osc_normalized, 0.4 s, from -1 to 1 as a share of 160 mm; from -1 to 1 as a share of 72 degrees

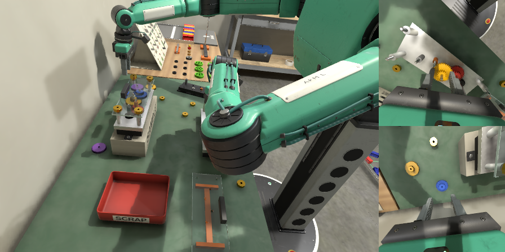R 767 -224 135, 1 0 -100, 0 100 0, 46. L 394 2 74, 0 1 -100, -47 88 0, 37. Base. Camera 519 657 552, -5 -79 -62, -99 -2 10

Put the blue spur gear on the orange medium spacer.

[0.000, 0.000, 0.000, 0.000, 0.000, 0.000, 0.17, 0.000, 0.000, 0.000, 0.000, 0.000, 0.000, 0.48, 0.000, 0.000, 0.000]
